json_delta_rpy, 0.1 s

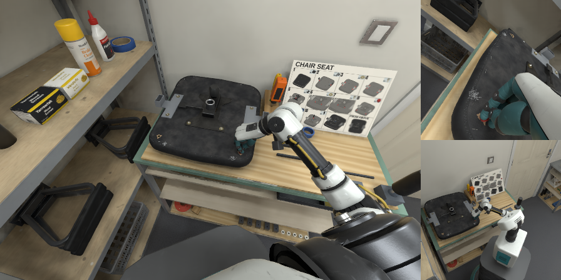R 409 -285 116, 2 1 -100, 56 83 2, 0, tips 14 58 117, 22 44 123, 5 39 118, -10 41 58, -21 40 53. Base. Head -20 50. Camera 72 -31 677, 59 -22 -78, -34 -94 0

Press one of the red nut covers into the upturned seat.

{"arm": {"position": {"x": -0.2, "y": 0.0, "z": -0.7}, "thumb": {"thumb_x": -0.5, "thumb_y": -1.2, "thumb_z": 1.1}, "middle": {"middle_x": 0.8, "middle_y": 0.7, "middle_z": 1.1}}}
